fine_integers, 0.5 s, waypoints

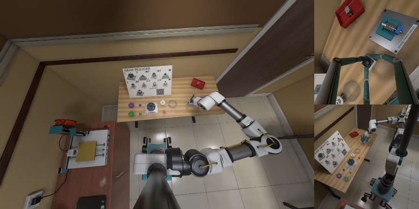R 535 -324 833, 45 4 -89, -89 -8 -45, 30, tips 0 -13 198, 21 12 199, -24 13 199. Base. Camera 140 -9 1753, 36 1 -93, 1 -100 -1
53499,-32379,83294,-20353,18602,-4449,3028,0,-1336,19778,2137,1195,19885,-2360,1268,19884,0,0,0

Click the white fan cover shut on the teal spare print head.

53504,-32403,85788,-20349,18603,-4446,1547,0,284,19244,-603,-228,18882,372,-152,18913,0,9,0
